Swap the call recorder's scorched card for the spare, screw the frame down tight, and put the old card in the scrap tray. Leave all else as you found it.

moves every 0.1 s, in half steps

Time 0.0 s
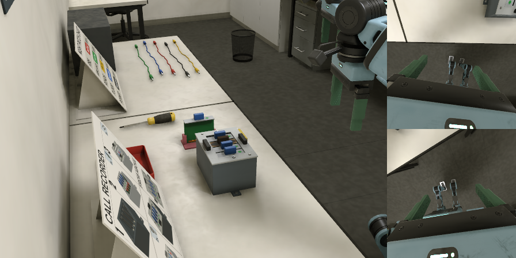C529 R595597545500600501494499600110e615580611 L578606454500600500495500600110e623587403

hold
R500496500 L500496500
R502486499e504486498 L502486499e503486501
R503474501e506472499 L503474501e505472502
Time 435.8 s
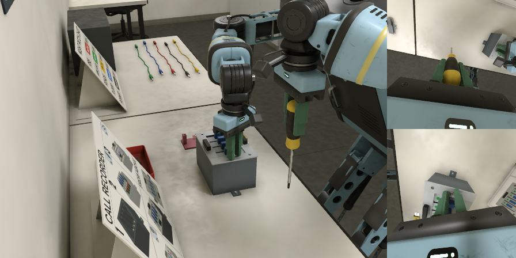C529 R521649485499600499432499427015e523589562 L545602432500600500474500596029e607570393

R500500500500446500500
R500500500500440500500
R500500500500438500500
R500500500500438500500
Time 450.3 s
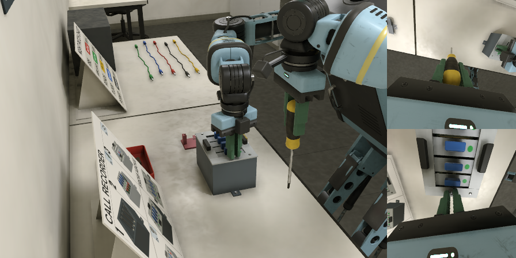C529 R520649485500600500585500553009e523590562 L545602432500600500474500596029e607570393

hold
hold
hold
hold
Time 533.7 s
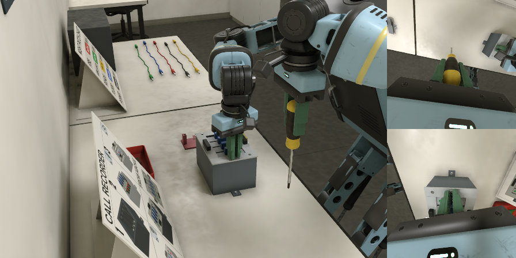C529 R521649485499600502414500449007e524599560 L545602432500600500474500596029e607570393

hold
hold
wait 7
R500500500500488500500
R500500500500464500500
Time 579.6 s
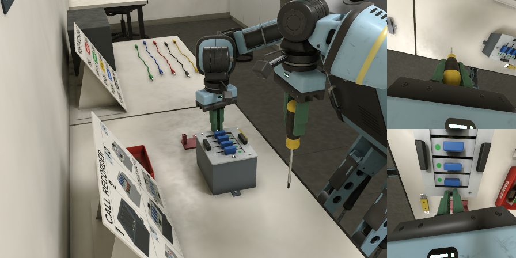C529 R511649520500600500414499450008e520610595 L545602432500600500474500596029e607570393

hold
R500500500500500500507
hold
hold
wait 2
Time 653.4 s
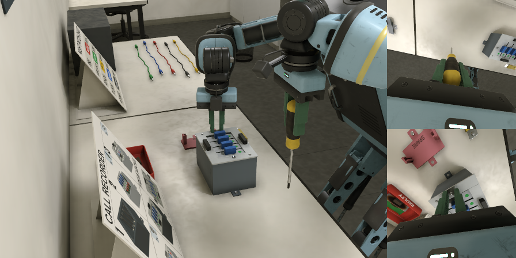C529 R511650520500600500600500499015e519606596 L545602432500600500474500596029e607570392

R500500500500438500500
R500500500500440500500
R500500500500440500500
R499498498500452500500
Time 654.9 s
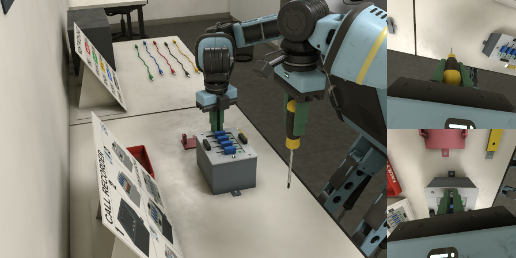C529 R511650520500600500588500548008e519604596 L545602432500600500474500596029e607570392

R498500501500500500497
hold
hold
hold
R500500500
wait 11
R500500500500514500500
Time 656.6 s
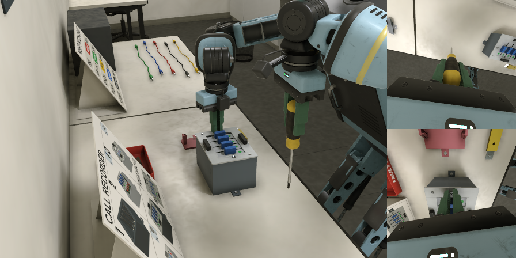C529 R511650520500600500588500548008e519604597 L545602432500600500474500596029e607570392

R500500500500544500500
R500500500500566500500
R500500500500572500500
R500500500500574500500
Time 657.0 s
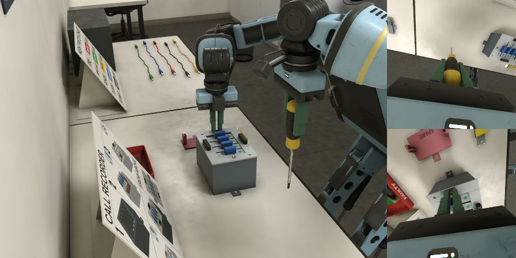C529 R511650520500600500600500508008e519605596 L545602432500600500474500596029e607570392

R500500500500574500500
R500500500500574500500
R500500500500574500500
R500500500500572500500
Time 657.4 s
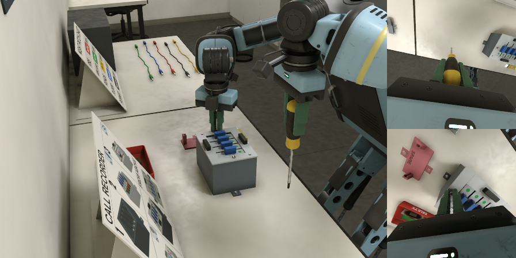C529 R511650520501600500588499453008e520607596 L545602432500600500474500596029e607570392

R500500500500574500500
R500500500500574500500
R500500500500572500500
R500500500500574500500
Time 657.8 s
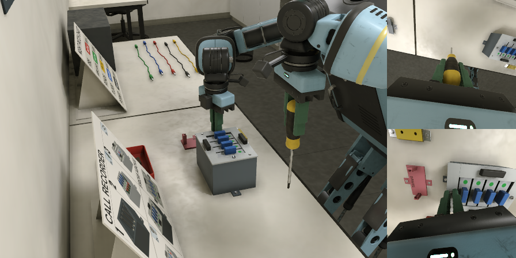C529 R511650521501600500549499413008e520610595 L545602432500600500474500596029e607570392

R500500500500574500500
R500500500500574500500
R500500500500558500500
R500500500500530500500
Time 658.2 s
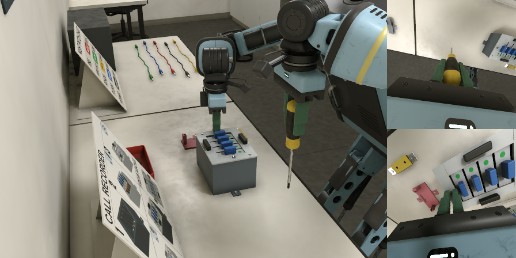C529 R511650521500600499499499400007e521612595 L545602432500600500474500596029e607570392

hold
hold
R500500500500500500508
hold
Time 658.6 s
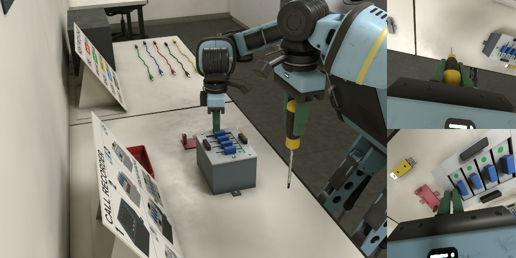C529 R511650521500600499495499400008e521612595 L545602432500600500474500596029e607570392

hold
hold
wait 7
R500500500500488500500
R500500500500464500500
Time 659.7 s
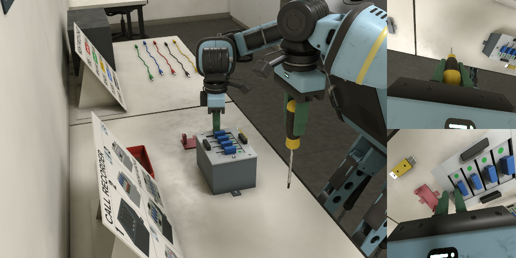C529 R511650521500600499499499400015e521612595 L545602432500600500474500596029e607570392

R500500500500446500500
R500500500500440500500
R500500500500440500500
R501500502500440500500
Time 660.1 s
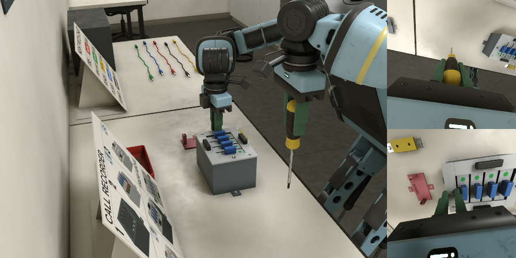C529 R511650521500600500536500407015e520610595 L545602432500600500474500596029e607570392

R501500502500452500500
R500498500500476500500
hold
hold
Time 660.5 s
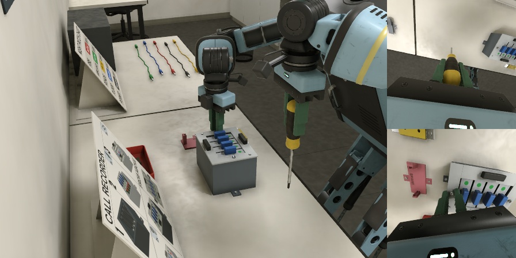C529 R511650521501600500561500421015e520609596 L545602432500600500474500596029e607570392

hold
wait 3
R500500500500500500494
hold
R500500500500500500497
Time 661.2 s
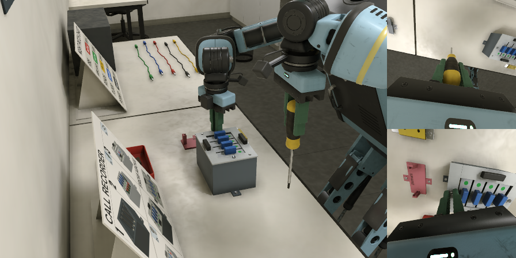C529 R511650521501600500561500420008e520609596 L545602432500600500474500596029e607570392

hold
hold
hold
R500500500500500500497
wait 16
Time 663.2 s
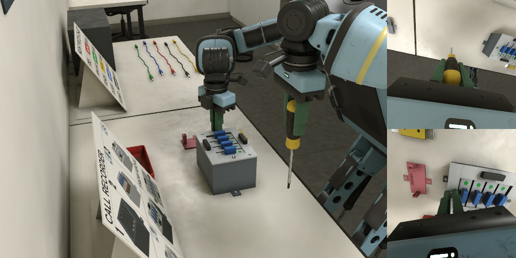C529 R511650521501600500561500420007e520609595 L545602432500600500474500596029e607570392

R500500500500504500500
R500500500500512500500
R500500500500518500500
R500500500500520500500
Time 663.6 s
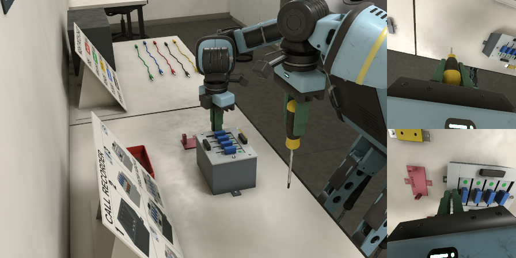C529 R511650521501600500554500416007e520609595 L545602432500600500474500596029e607570392

R500500500500520500500
R500500500500520500500
R500500500500522500500
R500500500500522500500
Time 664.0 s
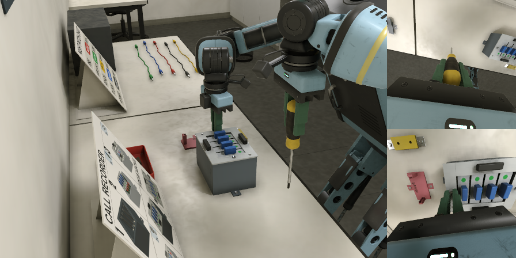C529 R511650521501600500541500409007e520610595 L545602432500600500474500596029e607570392

R500500500500520500500
R500500500500520500500
R500500500500520500500
R500500500500522500500
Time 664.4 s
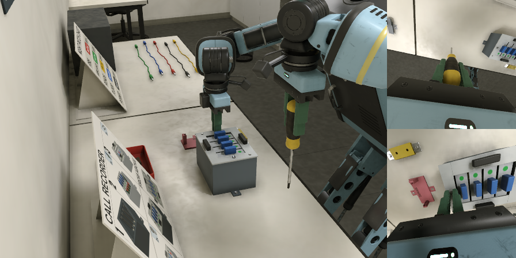C529 R511650521501600500525500403007e521611595 L545602432500600500474500596029e607570392

R500500500500494500500
hold
hold
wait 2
R500500500500500500508
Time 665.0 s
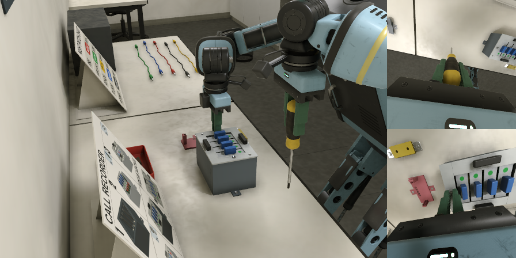C529 R511650521501600500529500404007e521610595 L545602432500600500474500596029e607570392

hold
hold
hold
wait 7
R500500500500488500500
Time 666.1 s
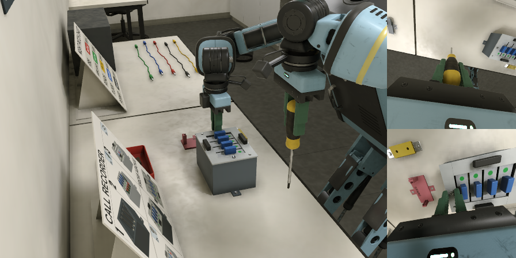C529 R511650521501600500529500404015e521610595 L545602432500600500474500596029e607570392

R500500500500464500500
R500500500500446500500
R500500500500452500500
R500500500500476500500
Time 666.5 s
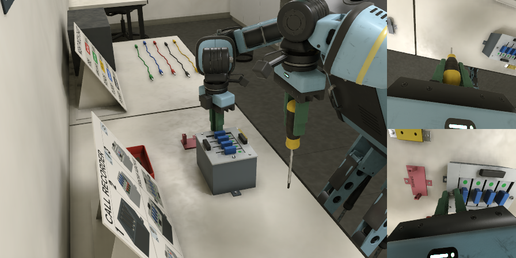C529 R511650521501600500558500418015e520609595 L545602432500600500474500596029e607570392

R499500503500494500500
hold
R500500500
hold
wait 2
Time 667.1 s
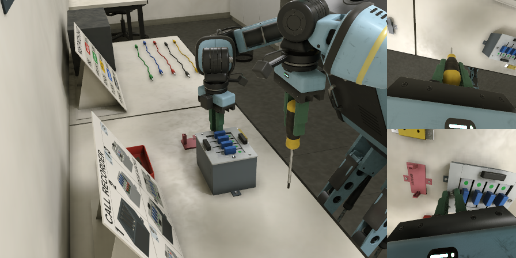C529 R511650521501600500560500420015e520609596 L545602432500600500474500596029e607570392

R500500500500500500485
hold
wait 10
R500498500
hold
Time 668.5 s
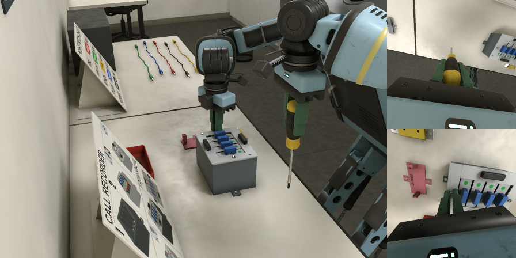C529 R511650521501600500560500420007e520609595 L545602432500600500474500596029e607570392

hold
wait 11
R500500500500504500500
R500500500500512500500
R500500500500518500500
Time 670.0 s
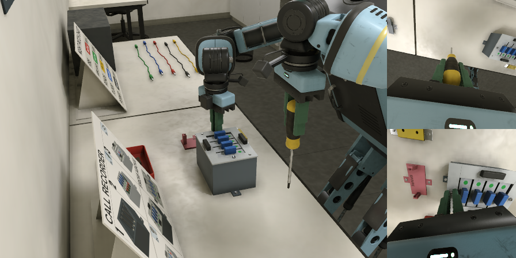C529 R511650521501600500557499418007e520609595 L545602432500600500474500596029e607570392

R500500500500520500500
R500500500500520500500
R500500500500520500500
R500500500500520500500
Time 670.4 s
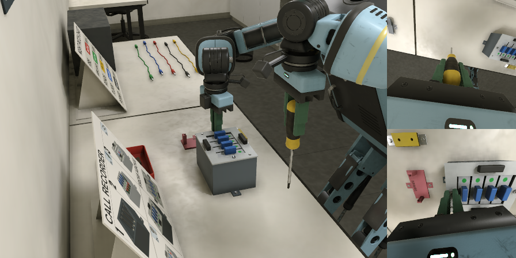C529 R511650521501600500545499411007e520610595 L545602432500600500474500596029e607570392

R500500500500520500500
R500500500500522500500
R500500500500522500500
R500500500500520500500
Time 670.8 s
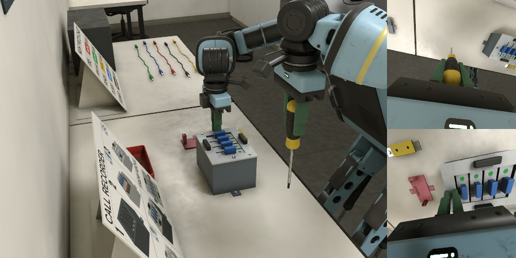C529 R511650521501600500529499404007e521611595 L545602432500600500474500596029e607570392

R500500500500520500500
R500500500500522500500
R500500500500522500500
R500500500500520500500
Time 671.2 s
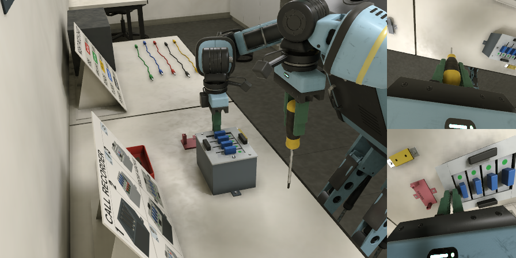C529 R511650521501600500514499401007e521611595 L545602432500600500474500596029e607570392

R500500500500492500500
hold
hold
R500500500500500500500
hold
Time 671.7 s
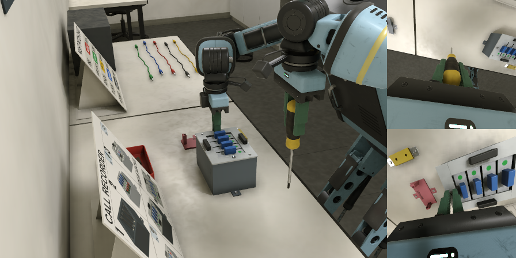C529 R511650521501600500517500401007e521611595 L545602432500600500474500596029e607570392

R500500500500500500514
R500500500500500500508
hold
hold
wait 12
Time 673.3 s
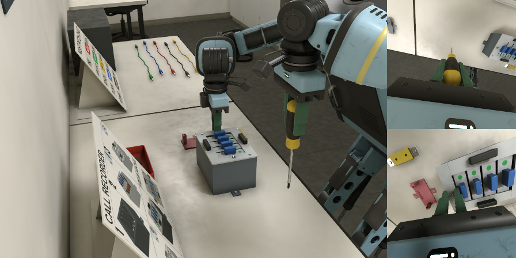C529 R511650521501600500517500401015e521611595 L545602432500600500474500596029e607570392

R500484500e494480502 L498500505500494500500
R502464499e488456503 L495500509500488500500
R500444500498500501500e485438506 L493500514500482500500
R499434503496496502500e486428513 L491502519500476500500
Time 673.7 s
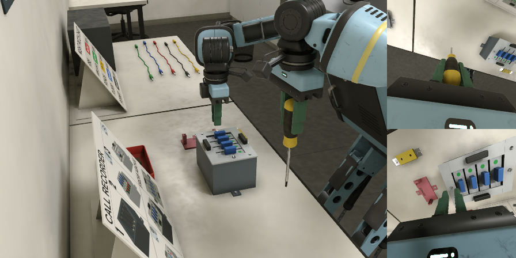C529 R511641521500600499518499402015e519603596 L544602434500600500463500593029e606569393

R496440510490490507500e492436532 L490502522500472500500
R492454517481484512500 L489502524500470500500
R491466519478482514500 L486500528500468500500
R489476520478482514500 L486500528500468500500
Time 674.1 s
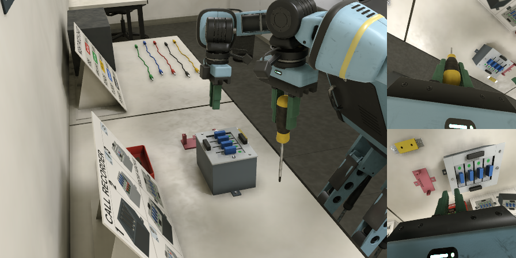C529 R509631524492598485530488405015e518594605 L541602440501600500442500582029e601568395

R488484518478480514500 L488502527500468500500
R490488517479480513529 L489502524500468500500
R491488519479480513500 L487502525500468500500
R491488519478482514500 L489502526501468502500
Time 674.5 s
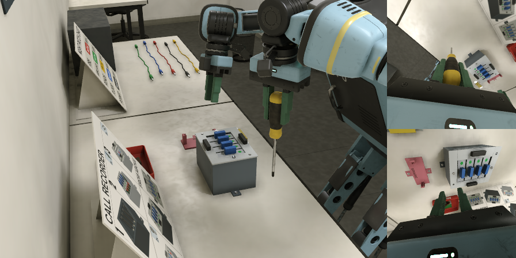C529 R507628528485593467545477414036e522596618 L538603446500600500424500565029e597567398

R491488519478482514500 L489500526501468502500e485488511
R493488518478480514500 L489500526500468500500
R493486518478480514500 L488500527500468500500
R493488518477482512500 L487504525500468500500
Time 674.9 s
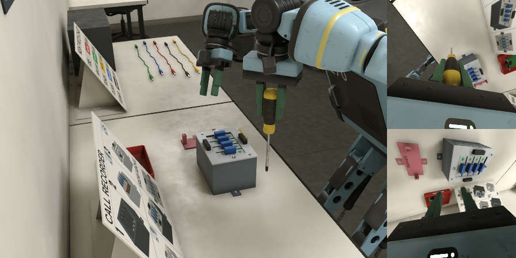C529 R505625532482584449560469426044e528599631 L536603451500600500410500544029e593565400

R492486517477482512500 L487502525500468500500
R494488518478480514500 L488502527500468500500
R495488519478480514500 L488502527500468500500e483486516
R493486520479482513500 L487502525500468500500
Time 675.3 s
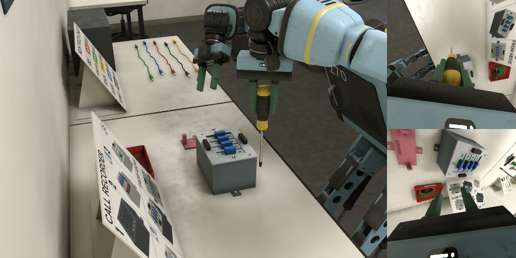C529 R504623537482573433573465442044e536601643 L533604457500600500402501520029e588562404

R493486520479482513500 L487500525500468500500
R495486519478480514500 L488500527500468500500
R496488521478480514500 L488502527500468500500
R494486522478480514500 L488502527500468500500
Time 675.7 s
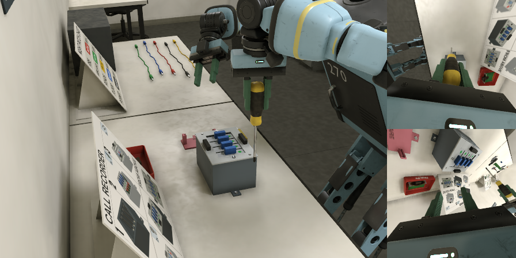C529 R503620541485561422583465457044e543603651 L530604462501600500400501499029e584561408

R495486519478480514500 L487500525500468500500
R495486519478482514500 L490500524501468502500
R494484522478482514500 L490500524501468502500
R496484521478480514500 L487500525500468500500e484486520
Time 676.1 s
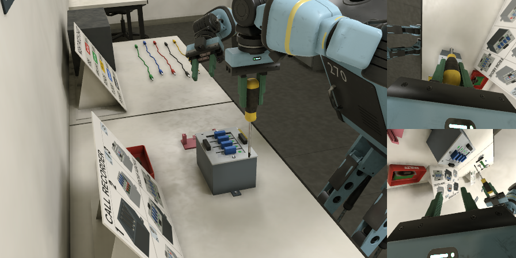C529 R501616546493543410593469478044e550604656 L528604468500600500404500471029e580559411

R494486522478480514500 L489500524500468500500
R495488524478480514500 L489502524500468500500
R499488522478480514500 L489504524500468500500
R498486520478482514500 L487502525500468500500
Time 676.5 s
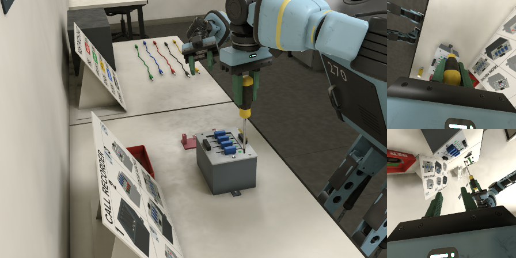C529 R501613551503527404597477497044e553608657 L525605474500600500415500448029e577557416

R499486522478482514500 L487502525500468500500
R499486522478480514500e499520494 L487502525500468500500
R498486525478480516500 L487500525500470500500e488486523
R498486525478480516500 L489500524500470500500
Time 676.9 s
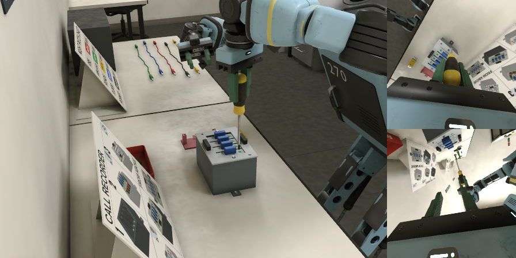C529 R500610556515512402598489514044e554613656 L522605479500600500430500429029e573555421

R499486522479482513500 L489500524500470500500
R499490518481484510500 L490502522500474500500
R499492513486488508500 L494500516501480502500
R500494511492492506500 L498498510501486502500
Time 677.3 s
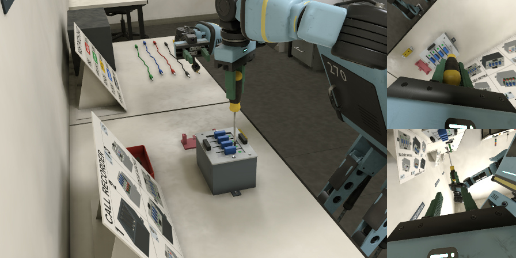C529 R500608560525502403597498525044e552618653 L520605483500600500443500418029e571554424

L498498505500492500500
R499498503498498501500 L498500501
R500500500
hold
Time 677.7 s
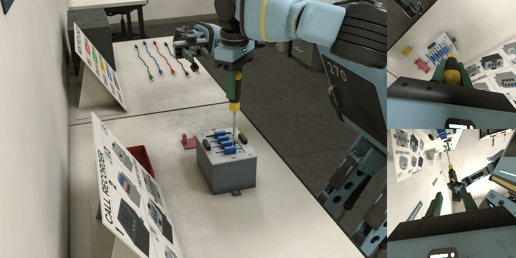C529 R500607561527500404596500527044e552618652 L520605484500600500446500416029e571553425

hold
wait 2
L500502500
L500506500
L502510499
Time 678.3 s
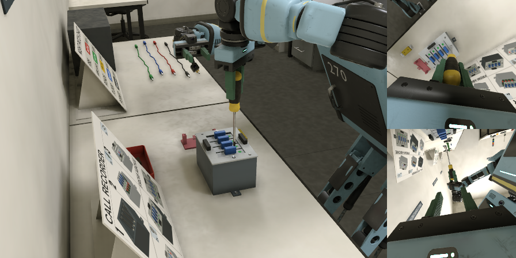C529 R500607561527500404596500527044e552618652 L520606484500600500446500416029e571554425

L501510502
L501512502
L499514503
L499514503
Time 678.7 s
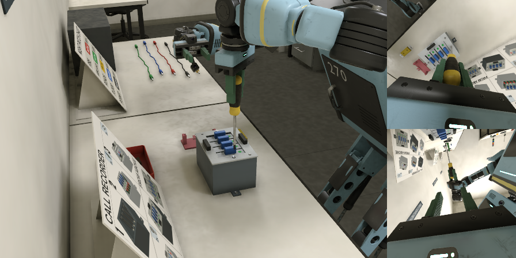C529 R500607561527500404596500527044e552618652 L520609484500600500446500416029e570555425

L501514502
L500512504497500499500
L498510505
L500508504
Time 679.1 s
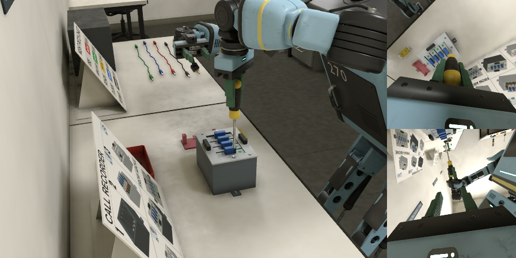C529 R500607561527500404596500527044e552618652 L520611485501600499446500416029e569556426

L501506502
R500500500
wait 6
L500500500
L500502500
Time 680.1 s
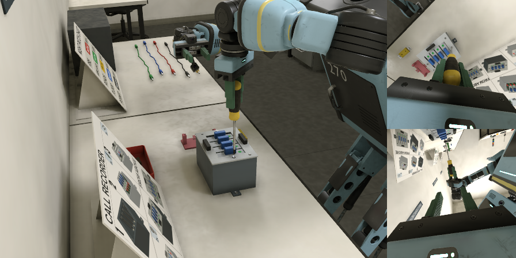C529 R500607561527500404596500527044e552618652 L520612485501600499446500416029e569556426

L500504500
L500504500
L500504500
hold
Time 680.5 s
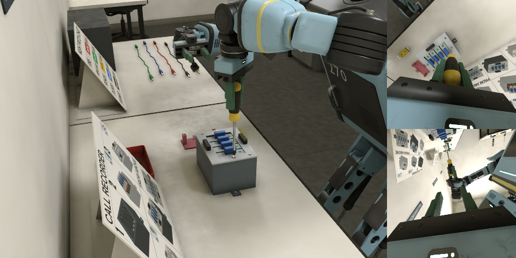C529 R500607561527500404596500527044e552618652 L520613485501600499446500416029e569557426

L502502499
L502504499
L500504500
L500504500
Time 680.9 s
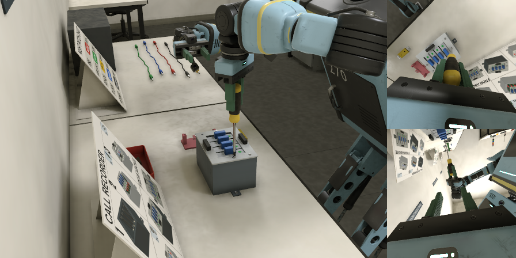C529 R500607561527500404596500527044e552618652 L520614485500600499446500416029e569557425

L500504500
hold
L500498500500500500500
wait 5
L500496500
